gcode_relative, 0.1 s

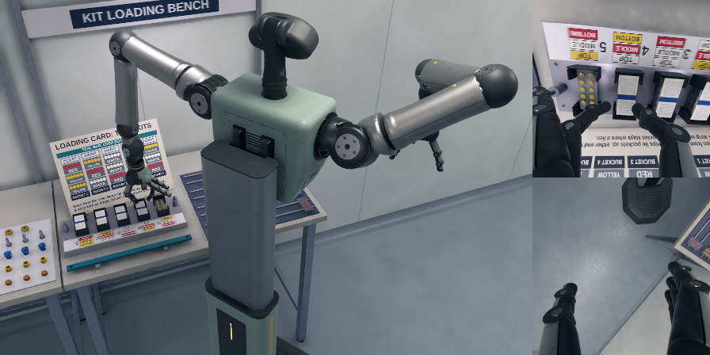R 411 -313 399, 0 0 -100, 0 100 0, 126, tips 0 -75 145, 23 74 147, 0 74 147, -23 74 147. L 21 568 91, 0 0 -100, -83 56 0, 30, tips 0 25 145, 23 -100 132, 0 -23 147, -23 -101 130. Base. Camera -956 -644 1312, 67 44 -60, 56 -83 1

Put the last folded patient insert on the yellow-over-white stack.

T1 G91 G1 X-0.1 Y-0.4 Z-0.1
T2 G91 G1 X20.8 Y-6.2 Z3.4 A0.0 B0.0 C0.0 S32.4
